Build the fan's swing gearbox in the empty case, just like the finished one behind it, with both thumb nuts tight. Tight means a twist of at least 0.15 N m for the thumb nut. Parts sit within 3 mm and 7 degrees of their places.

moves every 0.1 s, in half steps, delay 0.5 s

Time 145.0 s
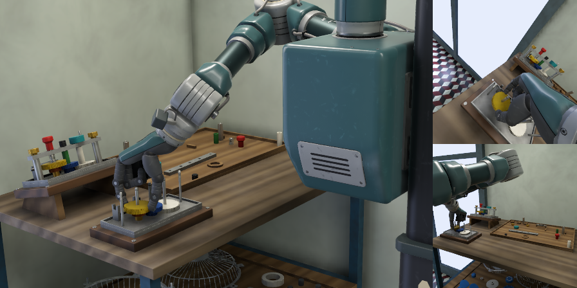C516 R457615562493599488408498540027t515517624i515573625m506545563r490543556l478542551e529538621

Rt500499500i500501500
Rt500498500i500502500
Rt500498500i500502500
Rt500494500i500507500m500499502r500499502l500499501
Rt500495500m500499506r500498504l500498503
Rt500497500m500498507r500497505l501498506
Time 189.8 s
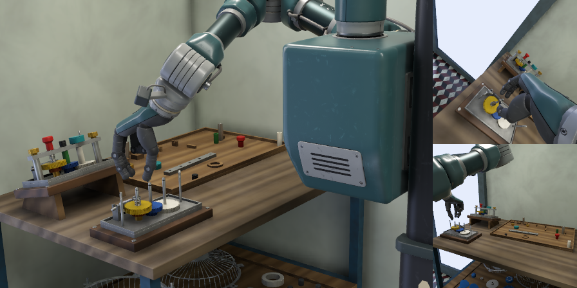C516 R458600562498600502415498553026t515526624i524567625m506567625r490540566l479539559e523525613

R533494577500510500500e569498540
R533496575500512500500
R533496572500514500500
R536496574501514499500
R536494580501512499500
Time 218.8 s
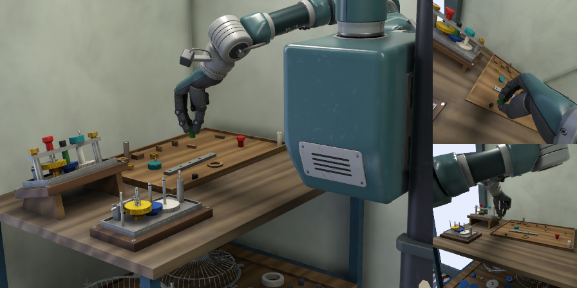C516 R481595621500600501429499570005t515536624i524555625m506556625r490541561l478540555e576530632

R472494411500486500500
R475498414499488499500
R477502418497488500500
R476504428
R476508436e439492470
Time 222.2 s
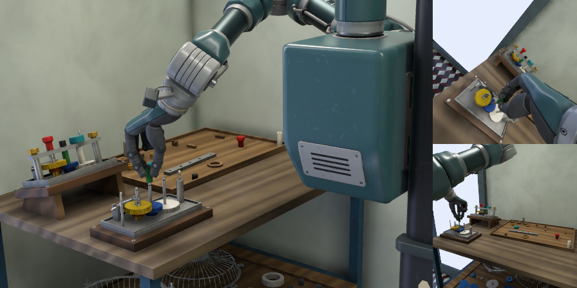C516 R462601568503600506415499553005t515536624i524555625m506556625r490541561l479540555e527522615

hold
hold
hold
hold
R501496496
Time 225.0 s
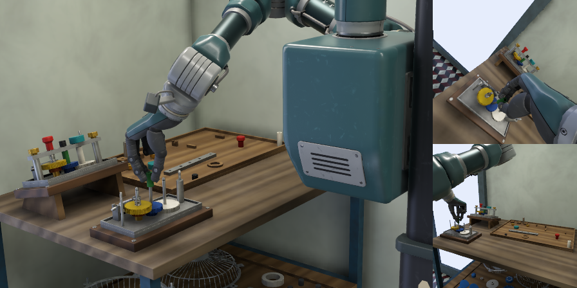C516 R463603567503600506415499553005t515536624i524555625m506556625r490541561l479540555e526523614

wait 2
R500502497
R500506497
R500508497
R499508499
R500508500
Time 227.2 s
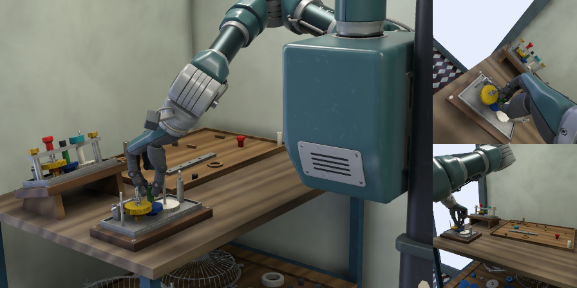C516 R462610567503600506415499553005t515536624i524555625m506556625r490541561l478540555e524528615

hold
Rt500502499i500499500m500499500
Rt501500500i500499500m500499500
Rt500499500i500501500m500501500
Rt500498500i500502500m500502500
Rt500498500i500503500m500503500
Rt500497500i500503500m500504500
Rt500495500i500507500m500507500r500500502l500500502
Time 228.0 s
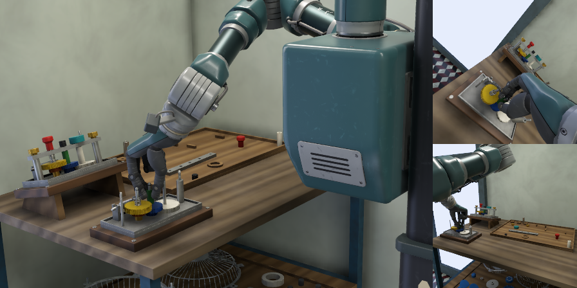C516 R462612567503600506415499553005t515536624i524555625m506556625r490541561l478540555e523529615

Rt500496500
Ri500505500
Rr500500502l500500502
R500494497r500500502
R500486497
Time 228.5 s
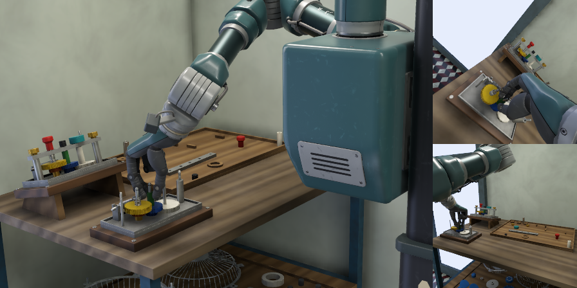C516 R462612567503600506415499553011t515533624i524558625m506559625r490541561l478540555e523529615

R501476496r500499501
R503466497r500499501l501499501
R501458496
R501456496r500500501
R501468496
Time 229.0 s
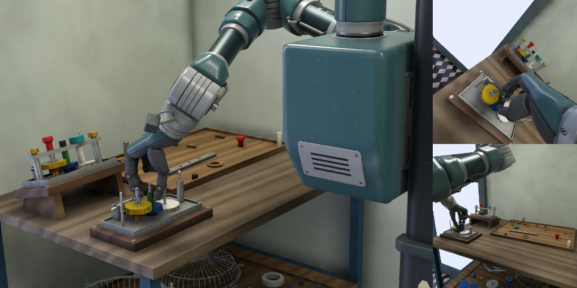C516 R462611567503600506415499553021t515529624i524564625m506565625r490541564l478540558e524528615

R500484497
hold
hold
hold
R505492510t500498500i500502500m500502500
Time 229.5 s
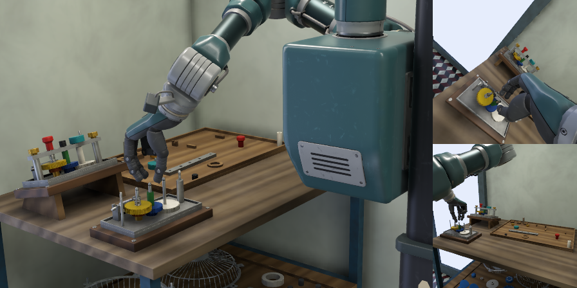C516 R462602567503600506415499553021t515529624i524564625m506565625r490540566l479539559e527523615

R513484525
R524486545499510501500
R529492561499522501500
R532496566500528500500e547496523
R531496565501530501500
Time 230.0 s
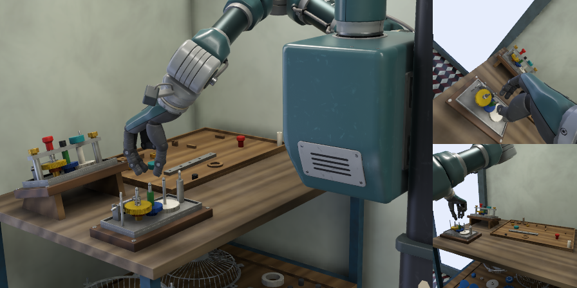C516 R462600567503600506415499553021t515529624i524564625m506565625r490540566l479539559e527522615

R526498564501530501500
R524498567500530500500
R525498568500530500500
R529496566501530501500
R532494566501530501500
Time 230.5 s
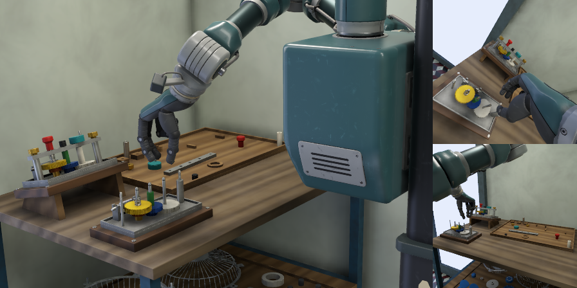C516 R469597580503600504423499564025t515527624i524566625m506566625r490540566l479539559e539521621

R534494565500530500500e545502513
R535500566500532500500
R536504564501530501500
R539504564501530501500
R541502563500530500500
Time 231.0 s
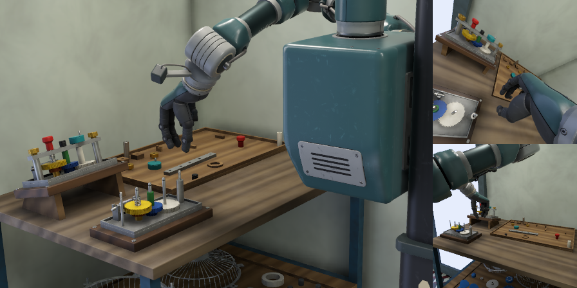C516 R476597599503600504444498583025t515527624i524566625m506566625r490540566l479539559e550522626

R540502560500530500500
R540504554501530501500e537508506
R539504556501530501500
R539502559501530501500
R541504563500530500500
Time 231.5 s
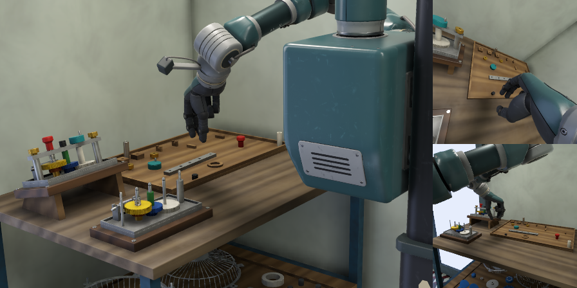C516 R486597618502600503470498595025t515527624i524566625m506566625r490540566l479539559e563524630

R541506566500532500500
R541510566500530500500
R541508563501530501500e528510501
R539506561501530501500
R538502560501530501500
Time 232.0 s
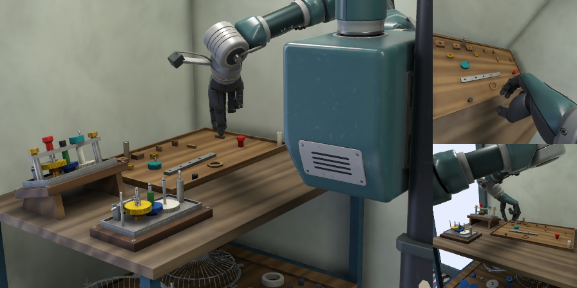C516 R497598634502600502498498600025t515527624i524566625m506566625r490540566l479539559e573527631

R539506561500530500500
R540508560500530503500
R539508559501530501500
R536506559500528500500
R538506560500518500500
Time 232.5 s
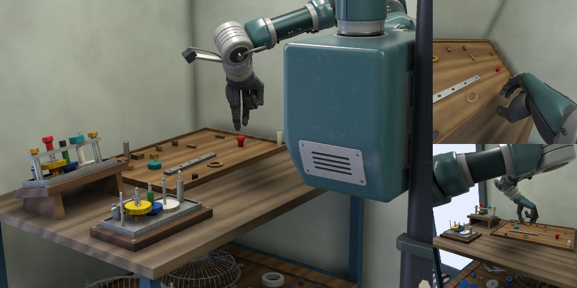C516 R508600652501600501526499596025t515527624i524566625m506566625r490540566l479539559e581531632

R542506561501508501500e526524501
R543508563
R539512561
R532520555
R528528544
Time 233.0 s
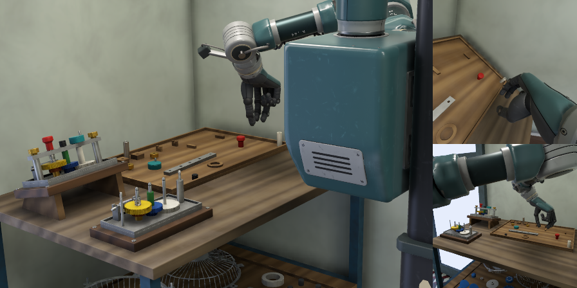C516 R519603670500600500552500585025t515527624i524566625m506566625r490540566l479539559e585535633

R523532531e506528502
R520532520
R513524512
R507514507
R504506501
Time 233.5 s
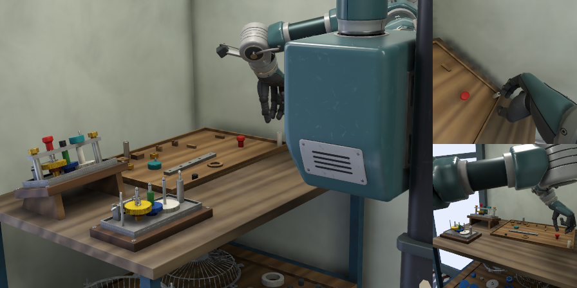C516 R529606687500600500555500583025t515527624i524566625m506566625r490540566l479539559e590539633

hold
hold
hold
hold
hold
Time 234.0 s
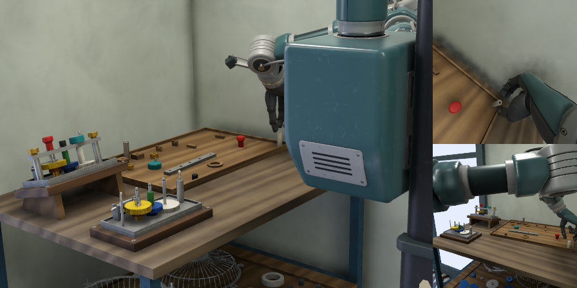C516 R534614693500600500555500584025t515527624i524566625m506566625r490540566l479539559e591544633

R498496496
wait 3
R500500497
R500506497
R500510494
R500510494
R500508494
R500508494
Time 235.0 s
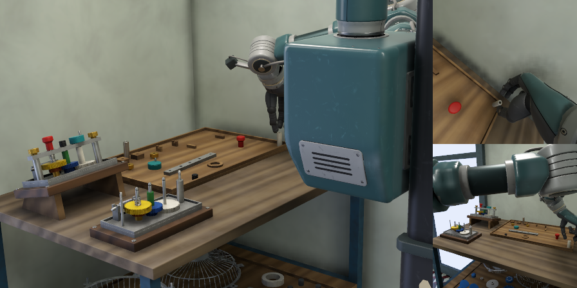C516 R534614693500600500555500584025t515527624i524566625m506566625r490540566l479539559e592544633

R498510496
R500508497
R500506497
R500504497
hold
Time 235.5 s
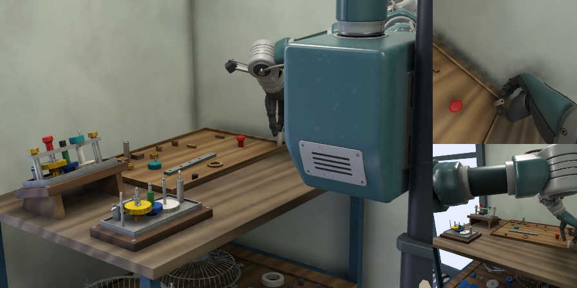C516 R534616693500600500555500584025t515527624i524566625m506566625r490540566l479539559e591545633

hold
Rt500502500i500498500m500498500
Rt500506500i500495500m500495500
R501500499
Rt500505500i500495500m500495500
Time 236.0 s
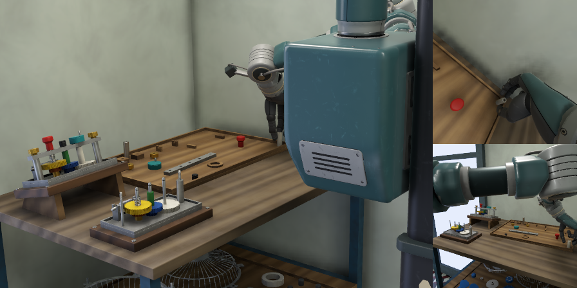C516 R533619692500600500555500584025t515527624i524566625m506566625r490540566l479539559e590545633

Rt500504500i500495500m500495500
Rt500504500i500495500m500495500
Rt500504500i500495500m500495500
Rt500505500i500495500m500495500
Rt500499500i500495500m500500499
Rt500502499i500497500m500498499
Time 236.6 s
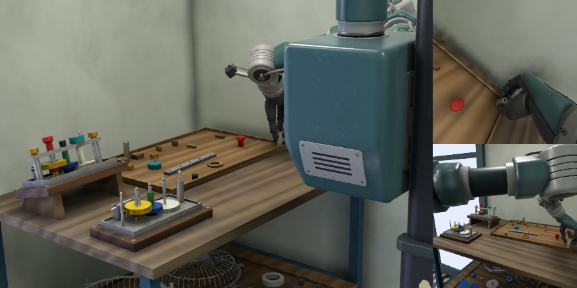C516 R533619693500600500555500584014t515532624i524561625m506562625r490540566l479539559e590545633

Rt500506498i499499499m500496498r500500499l500500499
Rm500496499r500500497l500500498
Rt500507498l500500497
Rt500506499r500500497
Rr500500497l500501498
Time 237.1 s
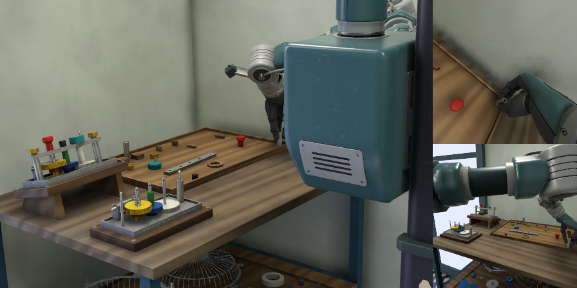C516 R533619693500600500555500584006t515535625i524555626m506557626r490540566l479539559e590545633

Rr500501498
hold
hold
R501492496
R501482496
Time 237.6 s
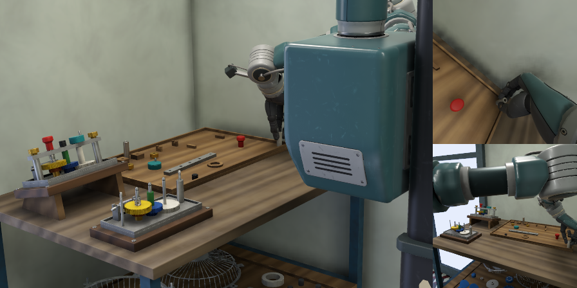C516 R533619693500600500555500584005t516536624i524555625m506557626r490540563l479539557e590545633

R500470497
R500460497
R500452494
R496448489
R487450472
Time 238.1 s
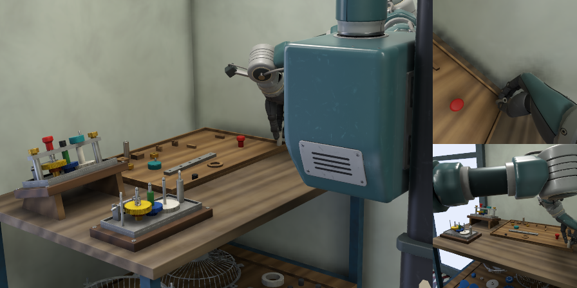C516 R533618692500600500555500584005t516536625i524555625m506557626r490541561l479540556e590545633

R478456456
R470470447t499505498l500500499
R465482443
R462488440499494499500
R462486437499486499500
